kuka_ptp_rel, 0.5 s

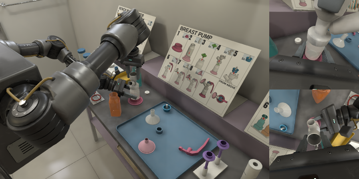R joints 106 -4 -116 64 -72 26 139, 602 -32 166, 0 0 -100, -33 94 0, 42. L joints 74 22 -120 91 17 -17 -101, 605 -35 50, 52 -77 -37, -83 -56 0, 51. Torso joints 772. Base. Camera -8 -644 710, 57 57 -59, 68 -74 -6

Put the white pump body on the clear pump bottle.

R: PTP_REL {A1 -1.70, A2 0.19, A3 3.70, A4 -1.92, A5 -3.73, A6 -2.64, A7 17.08}
R: GRIP(30.2)
L: GRIP(44.5)
